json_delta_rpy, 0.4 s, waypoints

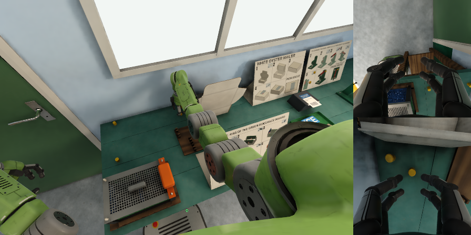R 654 -240 857, 0 0 -100, -100 -10 0, 37, tips 19 -27 146, 18 26 147, -18 27 146, -18 -27 147. L 406 454 981, 0 0 -100, 98 -19 0, 34, tips 19 25 147, 18 -25 147, -18 -25 147, -18 25 147. Base. Head -20 53. Camera 103 -25 1573, 56 -20 -80, -34 -94 0

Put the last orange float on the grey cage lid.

{"right": {"position": {"x": 1.1, "y": -0.7, "z": -38.6}, "rotation": {"roll": 0.0, "pitch": -0.1, "yaw": 0.0}, "thumb": {"thumb_x": 0.0, "thumb_y": -0.2, "thumb_z": 0.0}, "index": {"index_x": 0.0, "index_y": 0.3, "index_z": -0.7}, "middle": {"middle_x": 0.0, "middle_y": 0.3, "middle_z": 0.1}, "ring": {"ring_x": 0.0, "ring_y": 0.1, "ring_z": 0.1}}, "left": {"position": {"x": 0.5, "y": 0.0, "z": -0.2}, "thumb": {"thumb_x": 0.0, "thumb_y": 0.6, "thumb_z": 0.0}, "index": {"index_x": 0.0, "index_y": -0.4, "index_z": -0.4}, "middle": {"middle_x": 0.0, "middle_y": -0.6, "middle_z": -0.8}, "ring": {"ring_x": 0.0, "ring_y": 0.8, "ring_z": 0.1}}, "base": {"forward": 0.0, "left": -0.2, "turn_left": 0.0}}
